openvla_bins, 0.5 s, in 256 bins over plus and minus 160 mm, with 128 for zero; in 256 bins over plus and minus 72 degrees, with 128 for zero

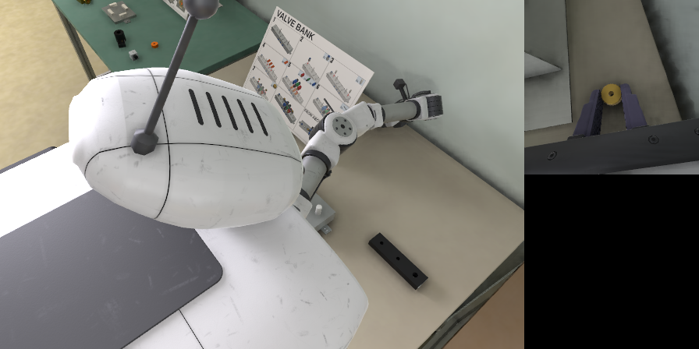R 376 -194 1281, -42 -2 91, 79 -49 36, 25. Base. Camera 937, 0 -60 -80

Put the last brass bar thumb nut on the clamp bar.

140 131 98 128 132 133 0 128 128 128
